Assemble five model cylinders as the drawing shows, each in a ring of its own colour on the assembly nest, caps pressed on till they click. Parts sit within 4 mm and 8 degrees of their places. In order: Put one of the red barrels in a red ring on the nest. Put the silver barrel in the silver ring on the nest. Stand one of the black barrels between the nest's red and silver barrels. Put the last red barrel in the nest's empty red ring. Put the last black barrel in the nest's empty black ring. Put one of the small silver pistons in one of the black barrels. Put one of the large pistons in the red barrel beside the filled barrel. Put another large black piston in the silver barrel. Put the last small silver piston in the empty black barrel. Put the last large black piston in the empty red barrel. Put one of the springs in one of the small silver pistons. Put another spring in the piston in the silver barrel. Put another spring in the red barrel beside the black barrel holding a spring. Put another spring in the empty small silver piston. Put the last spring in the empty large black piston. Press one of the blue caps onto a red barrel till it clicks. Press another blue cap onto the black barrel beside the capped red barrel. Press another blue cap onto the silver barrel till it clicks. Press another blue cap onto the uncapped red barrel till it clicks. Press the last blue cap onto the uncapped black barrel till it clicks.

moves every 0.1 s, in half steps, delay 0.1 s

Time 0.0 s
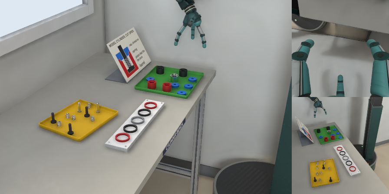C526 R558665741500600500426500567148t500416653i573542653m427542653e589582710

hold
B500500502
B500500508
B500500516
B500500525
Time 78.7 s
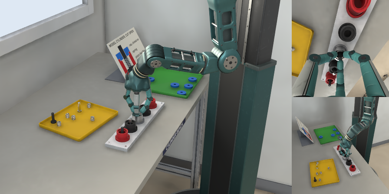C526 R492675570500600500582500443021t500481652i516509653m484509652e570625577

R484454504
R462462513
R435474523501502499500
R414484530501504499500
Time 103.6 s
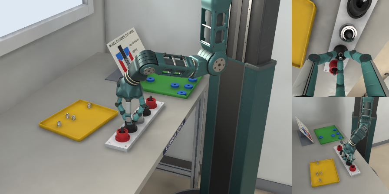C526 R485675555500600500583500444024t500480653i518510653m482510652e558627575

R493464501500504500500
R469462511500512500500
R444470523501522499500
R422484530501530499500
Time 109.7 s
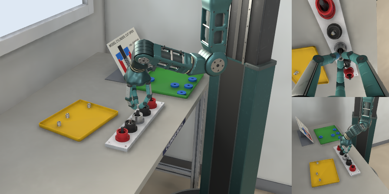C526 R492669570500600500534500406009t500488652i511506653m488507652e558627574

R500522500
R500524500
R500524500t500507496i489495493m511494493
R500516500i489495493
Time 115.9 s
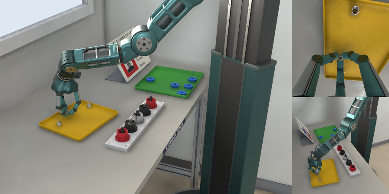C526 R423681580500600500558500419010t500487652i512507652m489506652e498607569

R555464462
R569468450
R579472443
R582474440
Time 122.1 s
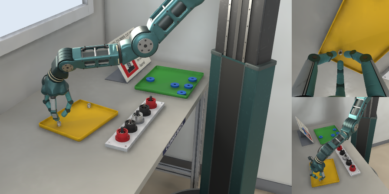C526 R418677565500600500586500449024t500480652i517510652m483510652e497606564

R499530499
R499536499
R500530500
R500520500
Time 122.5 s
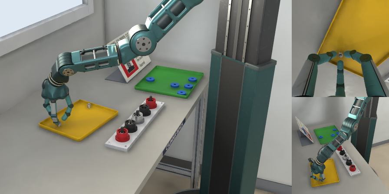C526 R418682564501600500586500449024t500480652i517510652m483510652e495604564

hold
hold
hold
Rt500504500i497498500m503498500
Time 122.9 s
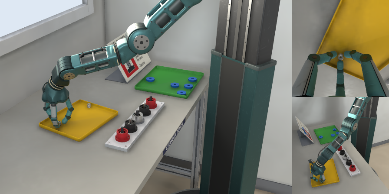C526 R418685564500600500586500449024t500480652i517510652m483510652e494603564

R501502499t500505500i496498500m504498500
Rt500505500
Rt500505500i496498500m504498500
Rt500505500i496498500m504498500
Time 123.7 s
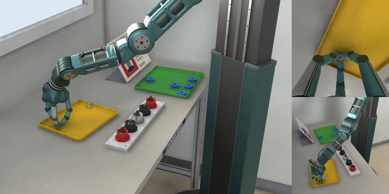C526 R418685564500600500586500449012t500487653i513507653m488507653e494603564

Rt500509495i489494494m511494493
R500498500
R499480501i491495495
R503462503
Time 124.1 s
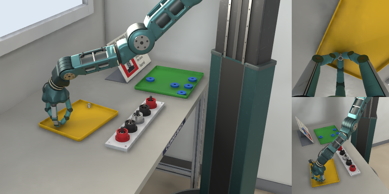C526 R418685564500600500586500449010t500487652i512507652m489507652e494603564

R521458507500506500500
R544464510500510500500
R568468517500516500500
R585470522500522500500
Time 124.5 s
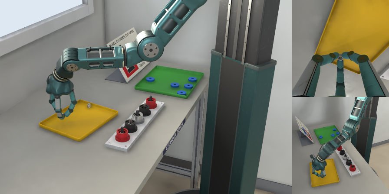C526 R424676566500600500584500445010t500487652i512507652m489507652e502610565

R598474527499524499500
R602478528499526499500
R602480528501526499500
R602482528501526499500
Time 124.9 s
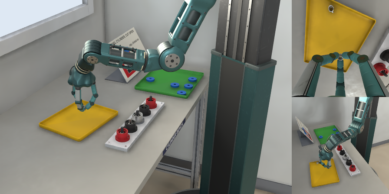C526 R444671571499600499573500431010t500487652i512507652m489507652e520620568

R603484527500526497500
R605486528500528497500
R602488528500526497500
R602490528501526499500
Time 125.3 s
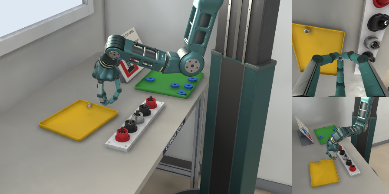C526 R465667576499600500559500419010t500487652i512507652m489507652e538626570

R602494528501526499500
R602496528501526499500
R593500525500524497500
R578504521500520497500
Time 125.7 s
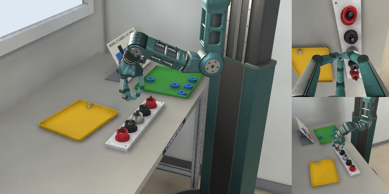C526 R487666582499600500543500410010t500487652i512507652m489507652e556627573

R557510517500516497500
R537514511500510500500
R518510504
hold
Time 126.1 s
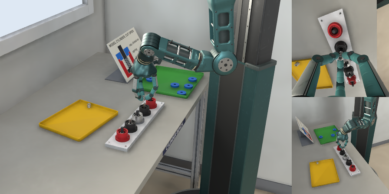C526 R498668585500600500534500406010t500487652i512507652m489507652e567626573

R500500500501500499500
hold
hold
R500508500
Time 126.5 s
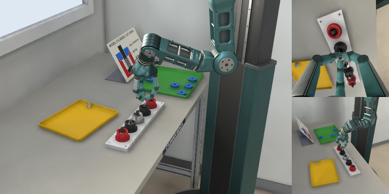C526 R498668585500600500534500406010t500487652i512507652m489507652e568626573

R500518500
R500522500
R500522500
R500524500
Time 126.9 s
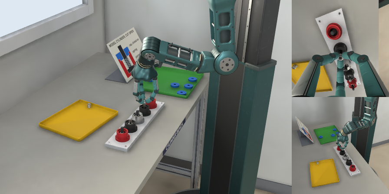C526 R498672585500600500534500406010t500487652i512507652m489507652e568626574

R500524500
R500516500
hold
hold
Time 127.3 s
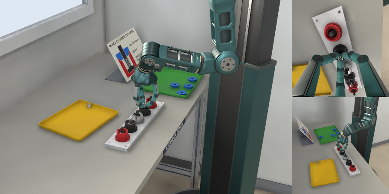C526 R498676585500600500534500406010t500487652i512507652m489507652e569626574

hold
Rt500504498i496497498m505497498
R500498500t500501500i499500500m501500500
Rt500499500i501500500m499500500
R500498500t500498500i501501500m499501500
Rt500498499i502501499m498501499
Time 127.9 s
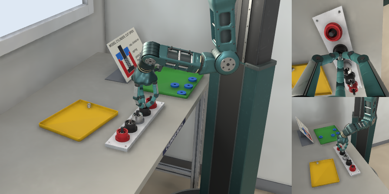C526 R498675585500600500534500406012t500486653i513507652m488507653e569626574

Rt500497499i502501499m498501499
Rt500494500i506503500m495503500
Ri504503501
R500498500
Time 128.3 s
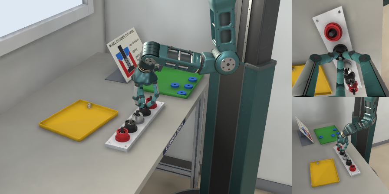C526 R498675585500600500534500406018t500483652i515509651m485508652e569626574

R500492500t500498500m498501500
R500486500
R497476500
R493466501
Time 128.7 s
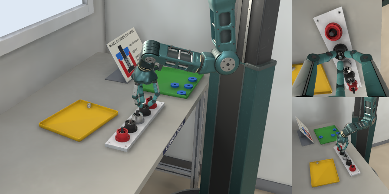C526 R498674585500600500534500406026t500479652i518511652m482511652e569626574

R473462507500498500500
R449466514
R422480519500496500500
R408494522500494500500
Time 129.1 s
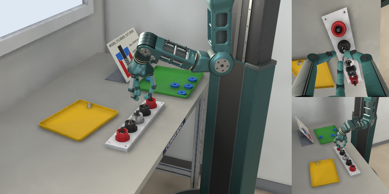C526 R493667586500600500535500406026t500478652i518511652m482511652e562627573

R400504524500492500500
R401508526500492500500
R403514524500492500500
R403518524501494501500
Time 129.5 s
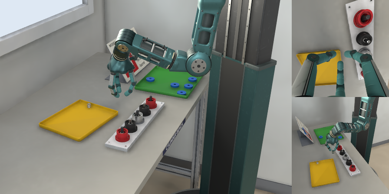C526 R473667592501600500539500408026t500478652i518511652m482511652e543627573

R403522524501494501500
R404524523500494503500
R415526520500494503500
R429528517500496503500
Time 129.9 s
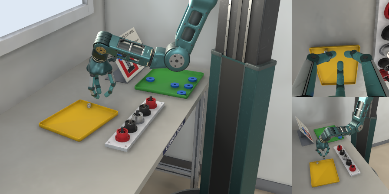C526 R452671597501600500544499410026t500478652i518511652m482511652e525622575

R451528513501496501500
R469524509
R486516503
hold
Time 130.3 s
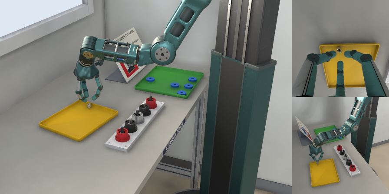C526 R441677600501600500546500411026t500478652i518511652m482511652e514618577

hold
hold
R500512500
R500522500
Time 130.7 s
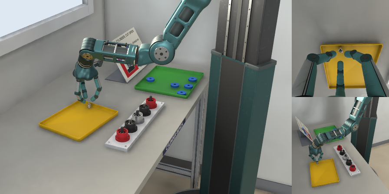C526 R440677600500600500546500411026t500478652i518511652m482511652e514618577

R500528500
R500526500
R500522500
R500516500
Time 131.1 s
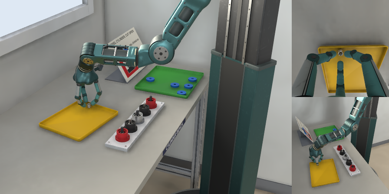C526 R440683600500600500546500411026t500478652i518511652m482511652e513617577

hold
hold
R500500500
hold
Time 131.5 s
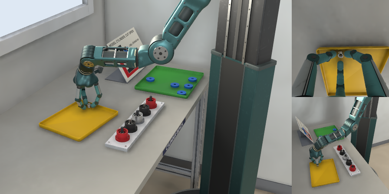C526 R440685600500600500546500411026t500478652i518511652m482511652e513617577

Rt500502500i498499500m502499500
R503500503t500505500i496498500m504498500
R504502504
R504502504t500505500i496498500m504498500
Rt500505500i496498500m504498500
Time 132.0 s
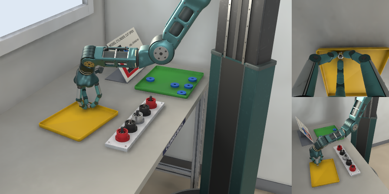C526 R441685601500600500546500411019t500483652i515509652m485509652e514617577

R501500501i496498500m504498500
Rt500505500i495497500m504498500
Rt500501500i499499500m501500500
Rt500504498i495497497m505497497
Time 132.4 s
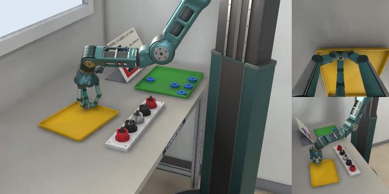C526 R441685601500600500546500411012t500487653i513507653m487507653e514618577

Rt500507496i491495494m509495495
Rt500509495i488493493m511494493
R500496500t500508496i489494494m510494494
R500480500
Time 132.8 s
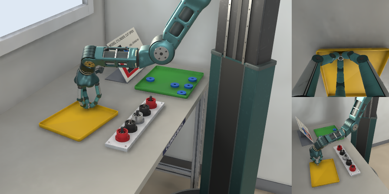C526 R441685601500600500546500411010t500488652i512507652m488507652e514618577

R503462500
R520456500
R545458500500502500500
R574462500499504499500
